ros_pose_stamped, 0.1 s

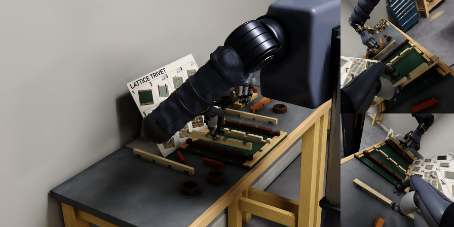R 522 -381 82, 0 0 -100, -15 99 0, 23, tips 15 28 125, 23 65 126, 7 66 125, -10 40 66, -21 39 59. L 403 -33 86, 0 0 -100, -14 99 0, 6, tips 16 -38 123, 24 -59 124, 6 -59 124, -10 -43 56, -22 -42 51. Base. Camera -624 1194 866, 66 -64 -39, -72 -70 -6
right_pose: {position: {x: 0.5223, y: -0.3809, z: 0.0824}, orientation: {x: -0.074, y: 0.997, z: 0.001, w: 0.002}}
right_gripper: {position: 0.0227}
right_thumb: {thumb_x: 0.0149, thumb_y: 0.0276, thumb_z: 0.1247}
right_index: {index_x: 0.0232, index_y: 0.0651, index_z: 0.1255}
right_middle: {middle_x: 0.0065, middle_y: 0.0657, middle_z: 0.1254}
right_ring: {ring_x: -0.0097, ring_y: 0.0400, ring_z: 0.0664}
right_little: {little_x: -0.0208, little_y: 0.0393, little_z: 0.0591}
left_pose: {position: {x: 0.4032, y: -0.0327, z: 0.0861}, orientation: {x: 0.070, y: -0.998, z: 0.001, w: 0.002}}
left_gripper: {position: 0.0062}
left_thumb: {thumb_x: 0.0158, thumb_y: -0.0377, thumb_z: 0.1228}
left_index: {index_x: 0.0240, index_y: -0.0591, index_z: 0.1243}
left_middle: {middle_x: 0.0062, middle_y: -0.0586, middle_z: 0.1242}
left_ring: {ring_x: -0.0100, ring_y: -0.0428, ring_z: 0.0561}
left_little: {little_x: -0.0217, little_y: -0.0416, little_z: 0.0509}
base: {forward: 0.0000, left: 0.0000, turn_left: 0.000}

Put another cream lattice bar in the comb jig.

right_pose: {position: {x: 0.5223, y: -0.3808, z: 0.0824}, orientation: {x: -0.074, y: 0.997, z: 0.001, w: 0.002}}
right_thumb: {thumb_x: 0.0150, thumb_y: 0.0275, thumb_z: 0.1248}
right_index: {index_x: 0.0232, index_y: 0.0652, index_z: 0.1255}
right_middle: {middle_x: 0.0065, middle_y: 0.0655, middle_z: 0.1253}
right_ring: {ring_x: -0.0097, ring_y: 0.0400, ring_z: 0.0665}
right_little: {little_x: -0.0206, little_y: 0.0393, little_z: 0.0592}
left_pose: {position: {x: 0.4098, y: -0.0736, z: 0.0870}, orientation: {x: 0.070, y: -0.998, z: 0.002, w: 0.000}}
left_gripper: {position: 0.0000}
left_thumb: {thumb_x: 0.0168, thumb_y: -0.0597, thumb_z: 0.1137}
left_index: {index_x: 0.0218, index_y: -0.0474, index_z: 0.1194}
left_middle: {middle_x: 0.0054, middle_y: -0.0468, middle_z: 0.1184}
left_ring: {ring_x: -0.0105, ring_y: -0.0424, ring_z: 0.0556}
left_little: {little_x: -0.0212, little_y: -0.0416, little_z: 0.0508}
